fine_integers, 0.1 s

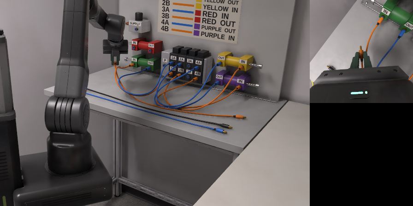R 387 518 111, 14 48 -87, 96 -29 0, 12. Base. Camera -150 -1106 565, 39 85 -36, 91 -41 4
38739,51765,11098,-22223,-16508,-5928,1244,0,0,0

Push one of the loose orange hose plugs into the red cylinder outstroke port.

41882,51130,12625,-23754,-14761,-6327,35,9,9,-1
